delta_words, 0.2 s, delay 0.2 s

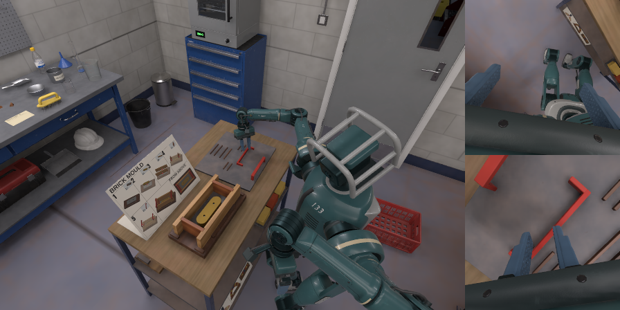R 79 1060 1164, 12 95 -27, -90 0 -43, 30. L 119 731 319, 0 100 0, -11 0 99, 110. Base. Camera 1135, 0 69 72, 100 0 0

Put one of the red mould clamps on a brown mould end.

R left 3 down 2 away 7 tipnear 4 cw 35 L right 0 B500500500
